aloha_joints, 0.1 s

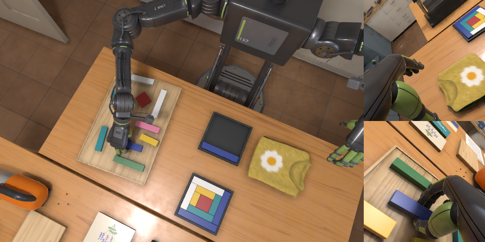R joints 84 52 -91 79 68 -48 31, 633 -312 25, 5 0 -100, 99 9 5, 21, tips 15 27 124, 24 63 125, 6 64 124, -10 40 63, -21 39 57. L joints 4 114 27 118 105 -74 39, 384 328 291, 0 0 -100, -100 0 0, 96, tips 15 12 123, 21 -106 124, 4 -106 125, -13 -107 122, -28 -104 102. Torso joints 367. Base. Camera 692 -32 1014, -24 -12 -96, -41 91 -1
[0.076, 1.995, 0.480, 2.064, 1.831, -1.294, 0.673, 1.00, 0.015, 0.012, 0.123, 0.021, -0.106, 0.124, 0.004, -0.106, 0.125, -0.013, -0.107, 0.122, -0.028, -0.104, 0.102, 1.471, 0.899, -1.582, 1.381, 1.183, -0.841, 0.545, 0.22, 0.015, 0.027, 0.124, 0.024, 0.063, 0.125, 0.006, 0.064, 0.124, -0.010, 0.040, 0.063, -0.021, 0.039, 0.057, 0.367, 0.000, 0.000, 0.000]

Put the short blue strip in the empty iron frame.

[0.076, 1.995, 0.480, 2.064, 1.831, -1.294, 0.673, 1.00, 0.015, 0.012, 0.123, 0.021, -0.106, 0.124, 0.004, -0.106, 0.125, -0.013, -0.107, 0.122, -0.028, -0.104, 0.102, 1.473, 0.898, -1.580, 1.379, 1.185, -0.843, 0.543, 0.07, 0.016, 0.038, 0.121, 0.023, 0.058, 0.124, 0.006, 0.061, 0.123, -0.010, 0.040, 0.060, -0.020, 0.039, 0.056, 0.367, 0.000, 0.000, 0.000]
